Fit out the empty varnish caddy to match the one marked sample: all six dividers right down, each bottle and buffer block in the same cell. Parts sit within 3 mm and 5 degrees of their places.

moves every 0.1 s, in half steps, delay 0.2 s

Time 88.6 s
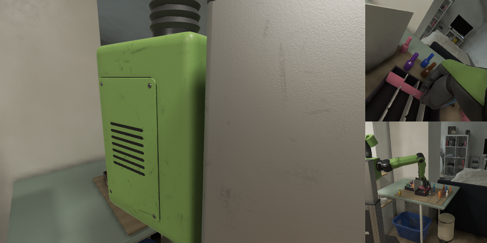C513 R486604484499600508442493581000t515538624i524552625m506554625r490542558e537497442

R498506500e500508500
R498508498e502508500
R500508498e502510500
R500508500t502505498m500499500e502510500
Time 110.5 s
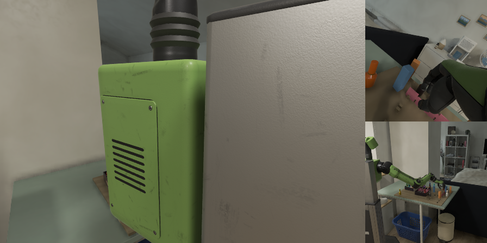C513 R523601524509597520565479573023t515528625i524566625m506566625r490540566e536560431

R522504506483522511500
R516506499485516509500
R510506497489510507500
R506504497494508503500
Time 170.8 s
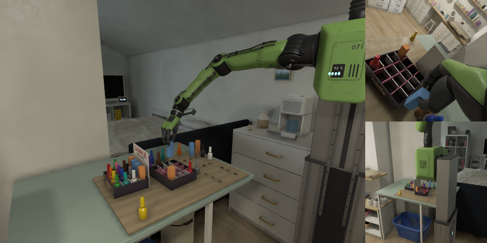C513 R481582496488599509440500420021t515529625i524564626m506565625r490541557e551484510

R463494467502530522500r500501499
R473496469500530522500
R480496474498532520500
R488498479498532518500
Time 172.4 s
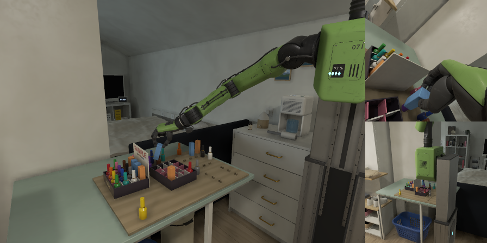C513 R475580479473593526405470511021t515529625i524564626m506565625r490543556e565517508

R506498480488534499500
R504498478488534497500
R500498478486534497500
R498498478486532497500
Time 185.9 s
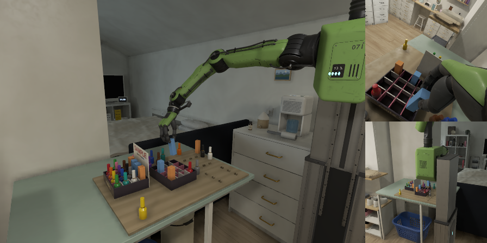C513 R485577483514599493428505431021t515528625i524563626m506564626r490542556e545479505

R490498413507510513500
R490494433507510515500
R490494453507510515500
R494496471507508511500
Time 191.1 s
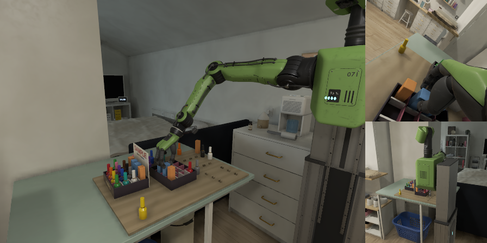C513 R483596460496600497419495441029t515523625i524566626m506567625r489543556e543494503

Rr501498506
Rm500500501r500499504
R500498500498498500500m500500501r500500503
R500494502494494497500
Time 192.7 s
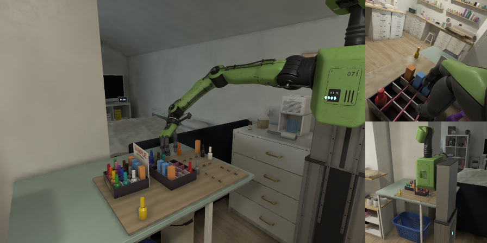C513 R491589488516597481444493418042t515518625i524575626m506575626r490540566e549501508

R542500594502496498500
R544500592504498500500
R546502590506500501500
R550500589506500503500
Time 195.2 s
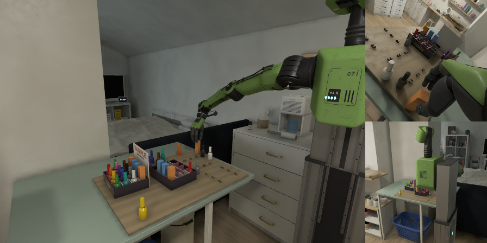C513 R526597552500600500439500421041t515519625i524574626m506575626r490540566e573518520

R500504500t500505500i500493500m500494500
R500500500500500500500t499505500i500493500m500494500
Rt499505500i500493500m500494500
Rt500501500i500493500m500494500
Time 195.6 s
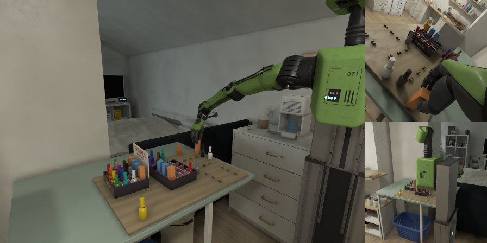C513 R526599552499600501439500421026t516526625i524566626m506567626r490540566e573518520

Rt501504499i500497499m500498499
Rt501510497i499497498m500497498r500500498
Rt502516496i499496498m500497498r500500497
Rt501514496m500496498
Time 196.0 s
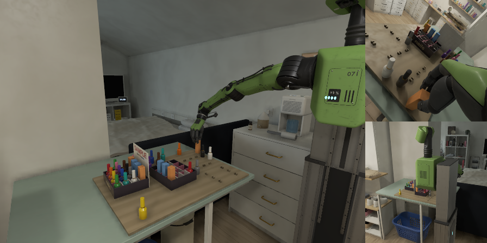C513 R526599552499600501439500421022t515526625i524562626m506564626r490540566e573518520

Ri499492498m500494498r500500497
R500490500t501512497r500500497e500490500
R500472500e500474500
R500458498r500500497e498460500
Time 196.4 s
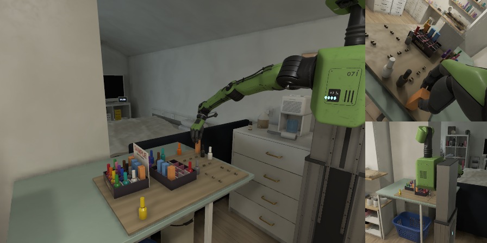C513 R526599552499600501439500421021t515528624i524563626m506564626r490540562e573517520

R500452498e500454500
R502454498r500501497e500456500
R502464498e502462500
R500482498e502478500
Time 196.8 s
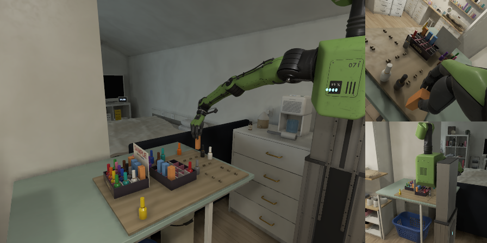C513 R526589553499600501439500421021t515528624i524563626m506564626r490540559e573508520

Rr500501499
hold
hold
Rr499501499
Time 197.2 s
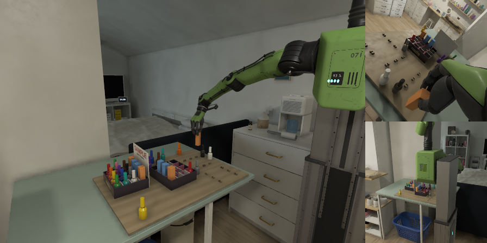C513 R526586552499600501439500421021t515528624i524563626m506564626r490542557e573505520

hold
B500500508
B500500522
B500500536
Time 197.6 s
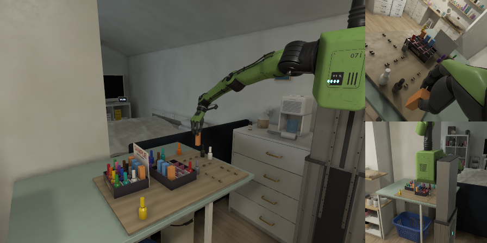C513 R526586552499600501439500420021t515528624i524563626m506564626r489543556e572505520

R496500496 B500500538
B500500526
R502498500
R506498505
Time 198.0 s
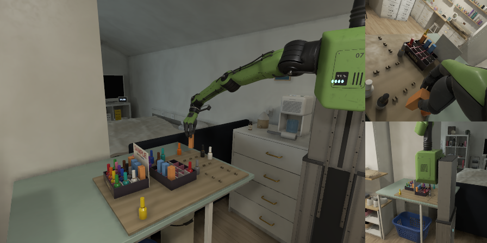C513 R513586538499600501448501415021t515528624i524563626m506564626r489543556e563505512

hold
hold
hold
hold
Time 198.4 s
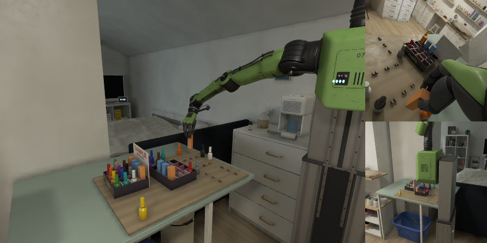C513 R513586539499600501447500415021t515528624i524563626m506564626r489543556e563505512

R502500500
hold
hold
hold
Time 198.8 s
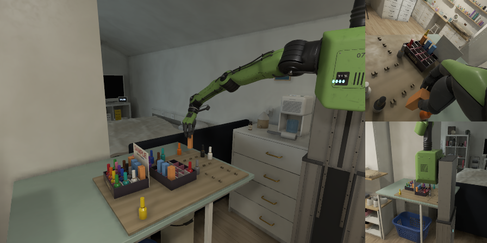C513 R514586539499600501447500415021t515528624i524563626m506564626r489543556e563505512

R485496487500502496500
R468494475501504494500
R450492455501504492500
R437490440501504490500
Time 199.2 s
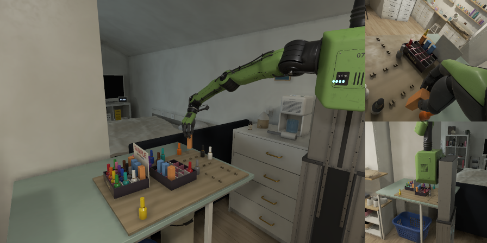C513 R510585537502600501446502416021t515528624i524563626m506564626r489543556e561504511

R430492426501506492500
R431494418498506496500
R433494416498506498500
R437496414498508500500
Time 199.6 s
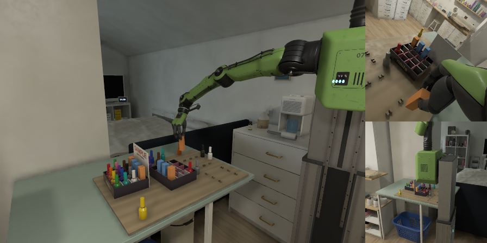C513 R496584521508600501443505418021t515528624i524563626m506564626r489543556e553498507

R442498411498508500500
R444498411500510502500t503512497
R446498409500512504500
R450498407499514506500
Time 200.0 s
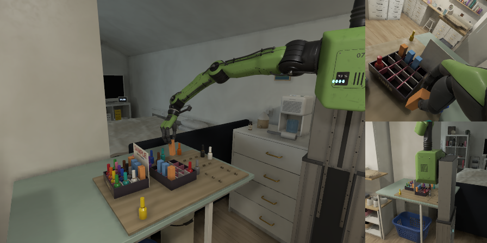C513 R481583499508600500437505422021t516528624i524563626m506564625r489543556e545492502

R454498410499518506500
R457498416501520508500
R468500435503520508500
R478504458503520508500t500512497
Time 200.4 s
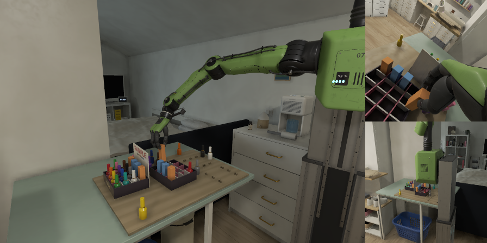C513 R471583480503600500427502432021t517528624i524563626m506563625r489543556e540488497

R490508481503518506500
R498510496502512504500
hold
hold
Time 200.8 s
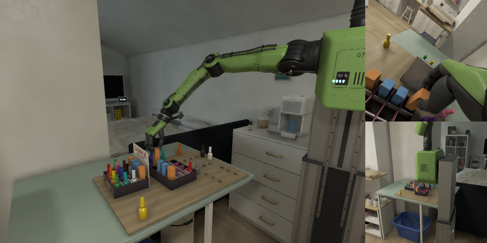C513 R469585476500600502420501441021t516528624i524563626m506564625r489543556e539486496

R500500498500500500500
hold
hold
hold
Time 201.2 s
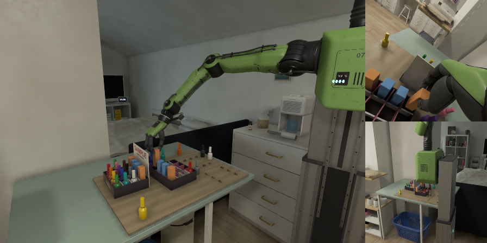C513 R469585476500600502420501441021t516528624i524563626m506564625r489543556e539486496

R500500500500498502500
hold
hold
hold
R500504500
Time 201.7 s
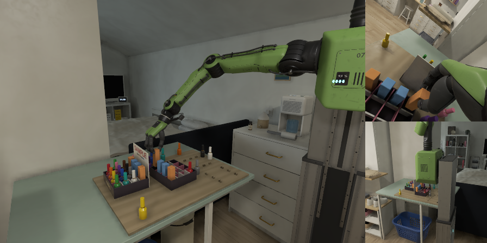C513 R469585476499600502420500440021t516528624i524563626m506564625r489543556e540487496

R500518500e500518500
R500532500e500534500
R498542500e500540500
R498540500e500540500
R500528498e500530500
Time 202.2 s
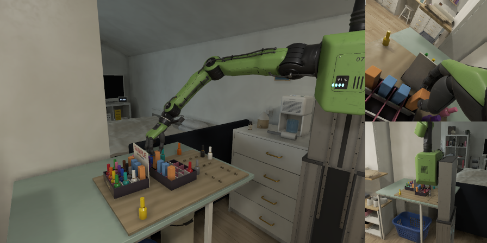C513 R469591476499600502420500440021t516528624i524563626m506564625r489543556e540493497

R500510498
hold
hold
hold
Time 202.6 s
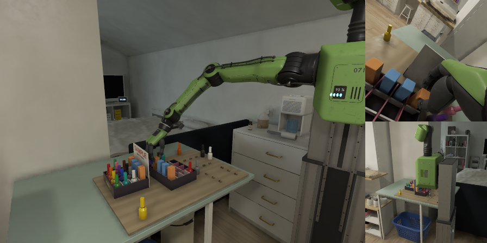C513 R469595476499600502420500440021t516528624i524563626m506564625r489543556e539497496

hold
R500502500
R500502500502500502500
R500502500502500504500
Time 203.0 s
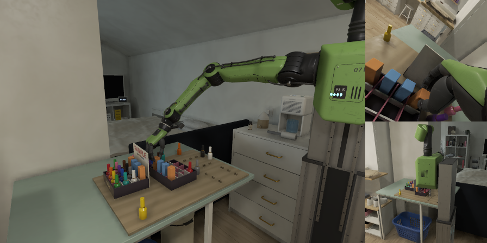C513 R469595476499600502420500440021t516528624i524563626m506564625r489543556e540497496

R502504498
hold
hold
hold
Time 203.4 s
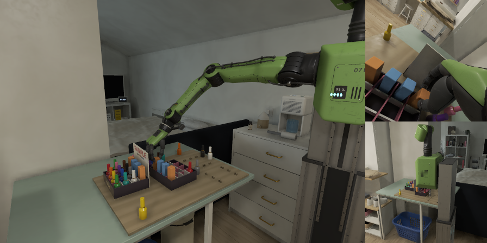C513 R469596476497600502420499440021t516528624i524563626m506564625r489543556e540498497

hold
hold
R502500500
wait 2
Rt500506499i499496499m500497499
Rt501500500i500499500m500499500
Rt500499500i500502500m500502500
Rt500498500i500503500m500503500
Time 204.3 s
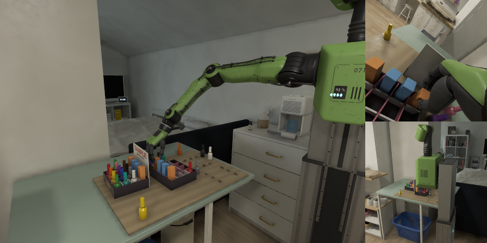C513 R469596476497600502420499440022t516526625i524563626m507564626r489543556e540498497

Rt500497500i500504500m500504500
Rt500493500i500509500m500507500r500499502
Rt500496500i500507500r500499505
Rt499498500
Rr501499506
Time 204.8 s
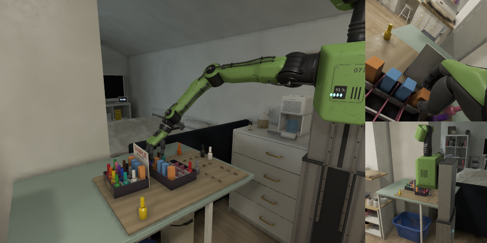C513 R469596476497600502420499440033t516522625i524570626m507570626r489542557e540498497

Rr501499505
R500502500504500502500i500499500r501499505
R500506498508498505500
R498508496513498509500
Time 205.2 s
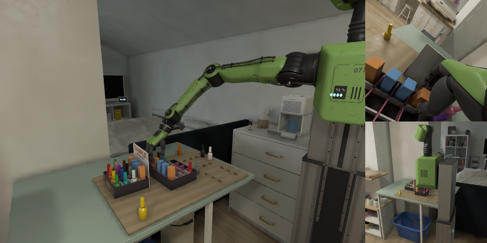C513 R469596476497600502420499440037t515521625i524573626m507572626r490541564e540498497

R496510496521498514500
R498512496525498516500
R500510496526500518500
R502506496528500521500
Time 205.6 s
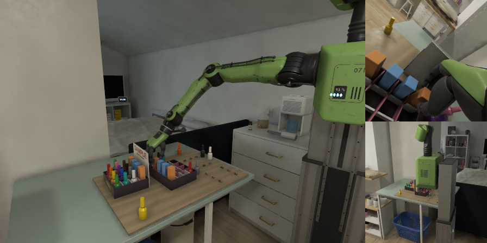C513 R468598476489598515421500439036t515521625i524572626m507572626r490540566e539497496

R504498496528502521500
R504492500526506520500
R501484506526508522500
R499476506524512522500
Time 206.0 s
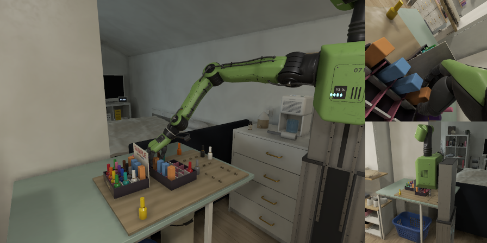C513 R468598476473589537420501440036t515521625i524572626m507572626r490540566e539496496

R500468500522514524500
R514466481514514521500t500504499i500497499m500498499
R538472459503516516500t501509499i499495499m500496499r500500498e519522518
R549476442489516511500t500503499i500497499m500498499r499500500e534544529
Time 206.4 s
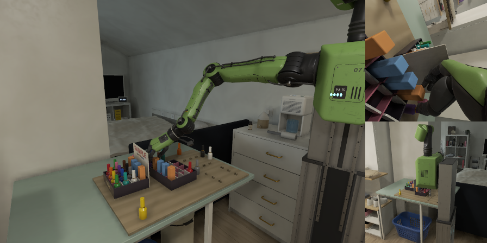C513 R468592477464577552415496447036t515521625i524572626m507572626r490540566e541499498

R546484430477516508500t500505499i499497499m500497499r500500499e549572532
R537490425469514505500t499497501i500502501m500501501r500500501e548588524
R525494426468514503500i500502501m500501501
R514494427468514503500
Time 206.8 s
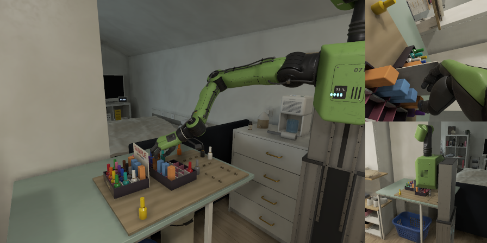C513 R478588464464580548410484459026t515527623i523567625m506569624r490540565e550512504

R509494426468514503500
R500494428468514501500
R494496427468514501500
R486500427468516499500
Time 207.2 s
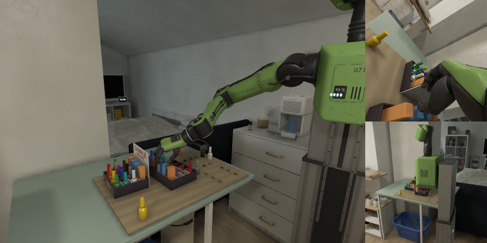C513 R481588445468590529406474477031t515524625i524569626m507570625r490540566e557533500

R479502424468516497500
R469502419472516494500
R461502414475518490500
R456504412477518486500
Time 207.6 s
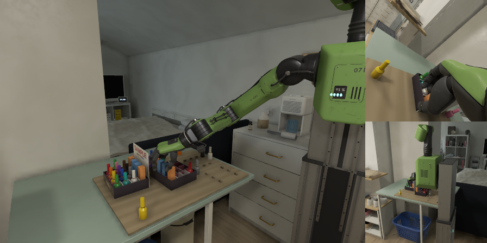C513 R478588429472595512404473493031t515524625i524569626m507570625r490540566e559553482

R451506415484516480500
R456510428492514477500
R470514449496510478500
R485514469500508482500
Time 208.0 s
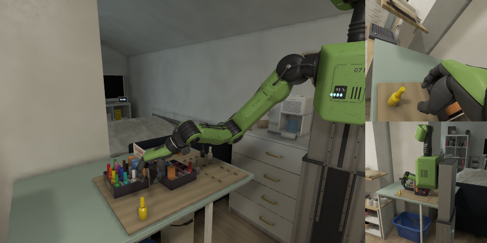C513 R467590408488599501401488510031t515524625i524569626m506570625r490540566e552560454

R493510483501504486500
R499504492501502492500
R500502498
hold
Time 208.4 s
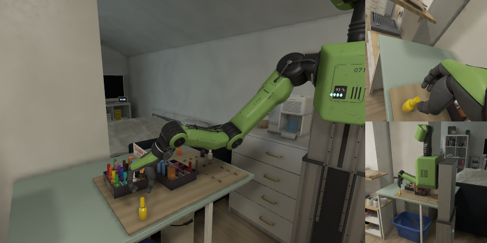C513 R466593403500600501401500514031t515524625i524569626m506570625r490540566e548558444

hold
hold
hold
R502510498500498500500t500501500i500499500m500498500
R504522498
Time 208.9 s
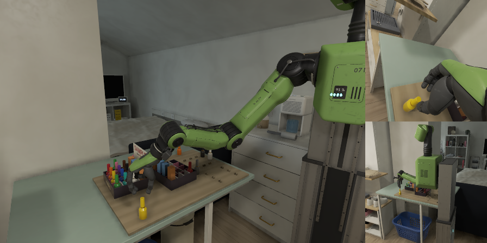C513 R466593403500600501401499514031t515524625i524569626m507570625r490540566e548558444

R502526500
R500524500500498500500
R500522500
R500518500500500500500t500506500i500495500m500496500
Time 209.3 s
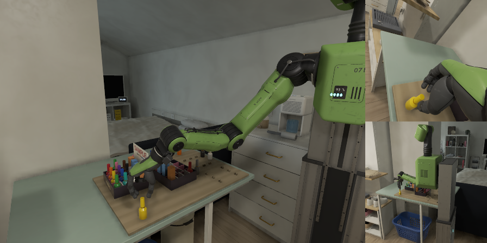C513 R466598403500600501401500512029t515525625i523568626m506568625r490540566e550559444

R500512500t500512500i500488500m500488500
R500506500500500500500t501506498i500497499m500498499
R502504500t500503500i500496500m500498500
Rt500501499i500498499m500499499
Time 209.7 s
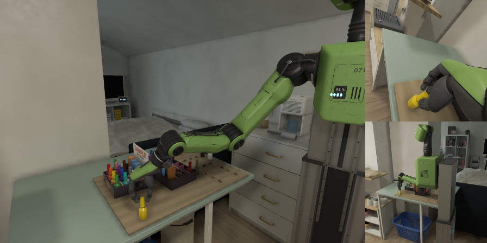C513 R466601403500600501401500512012t515533625i524560626m507560625r490540566e550559444

Rt500506499i500494499m500495499r500500499
Rt500502500i500496500m500497500r500500501
Rt500499500i500501500m500501500
Rt501503499i499499499m500499500r500500499
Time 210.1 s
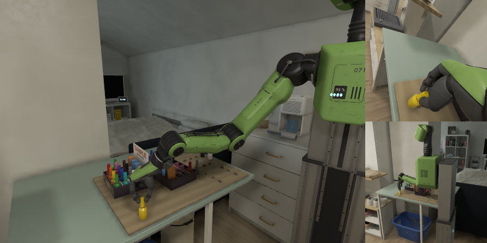C513 R466601403501600501401500512009t515535624i524558625m507559625r490540565e550560444

Rt501508497i499497498m499497498r500500497
Rt501511497i499495499m499495499
Rr500500497
Rt501508498i499495499m500496499r500500497
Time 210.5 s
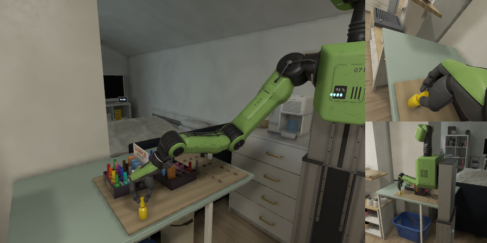C513 R466601403501600501401500512007t515536623i523558625m506559624r490540564e550560444

R500490500498502502500i499494498
R502476500496504504500t500509498m500495498r500500497
R502452502495506508500r500500497
R502430504495508512500
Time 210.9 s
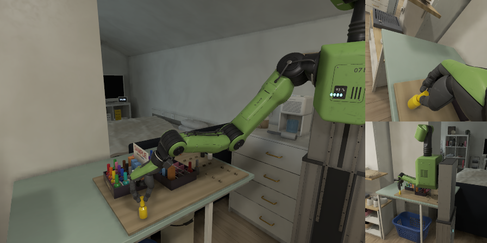C513 R466599403499600499401499514007t515537624i523557625m506559625r490540561e550560445

R502412504493508513500t501510497r500501497
R505398507495508516500
R511392509494506518500
R519394514496506518500r500501499
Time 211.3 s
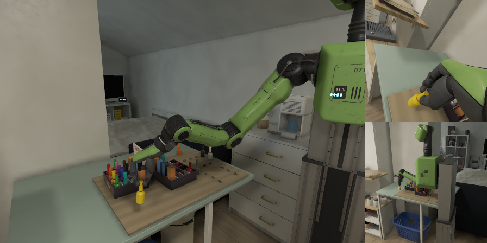C513 R466580404488599495403490520006t515537624i523557625m506558625r490541557e548557450

R532402523499508516500
R548414530501508514500
R559440535503510508500
R563472540506510501500
